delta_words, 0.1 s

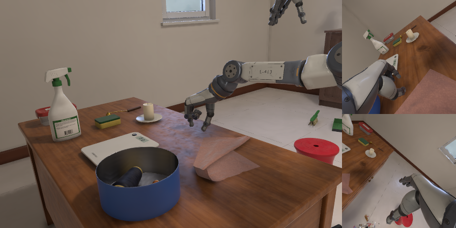R 393 13 981, 0 100 0, -59 0 81, 96, tips 15 -12 123, 21 106 124, 4 106 125, -13 107 122, -28 104 102. L 65 305 809, -14 99 9, 80 17 -57, 16, tips 15 -25 125, 15 -68 126, 7 -43 74, -10 -40 66, -21 -39 60. Camera 395, -2 31 95, 100 6 0

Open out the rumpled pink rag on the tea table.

R right 0 tipaway 0 L right 8 up 10 away 48 cw 1 open 1t500500500i500500500m500500500r500500500l500500499
